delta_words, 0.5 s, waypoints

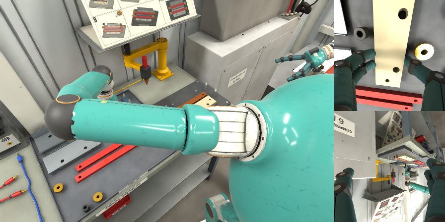R 525 532 728, -83 56 2, -2 0 -100, 126, tips 0 -75 146, 12 74 147, -12 74 147. L -242 657 530, -8 99 -7, 77 11 62, 46, tips 0 32 145, 12 -31 146, -12 -31 146. Base. Camera 683, 0 74 67, 100 0 0

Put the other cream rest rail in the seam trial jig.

R right 0 tipaway 0t500500500i500500500m500500500 L right 2 up 17 near 1 close 14t500474491i500521494m500521494
